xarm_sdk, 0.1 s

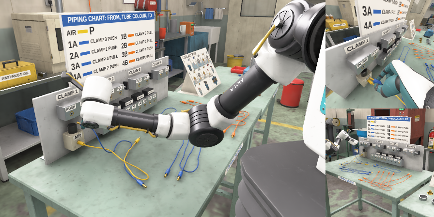R 477 -557 151, 47 -22 -86, -43 -90 -1, 1, tips 15 35 124, 16 57 125, 7 45 63, -10 42 56, -22 42 51. Base. Camera 374 247 528, -18 -91 -38, -98 20 1
arm.set_servo_cartesian([476.5, -557.1, 151.5, -179.6, -31.1, -25.7])
arm.set_gripper_position(12)
arm.move_thumb(15.1, 34.7, 124.0)
arm.move_index(16.3, 57.2, 125.4)
arm.move_middle(6.6, 45.0, 63.5)
arm.move_ring(-9.8, 42.3, 56.0)
arm.move_little(-21.8, 42.0, 51.0)
base.move(0.0, 0.0, 0.0)

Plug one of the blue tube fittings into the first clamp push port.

arm.set_servo_cartesian([474.7, -556.6, 159.0, -179.6, -27.4, -30.0])
arm.set_gripper_position(0)
arm.move_thumb(16.1, 45.0, 121.1)
arm.move_index(17.8, 46.8, 121.9)
arm.move_middle(6.6, 44.9, 63.3)
arm.move_ring(-10.0, 41.8, 56.2)
arm.move_little(-21.5, 42.0, 50.9)
base.move(0.1, 0.2, 0.0)
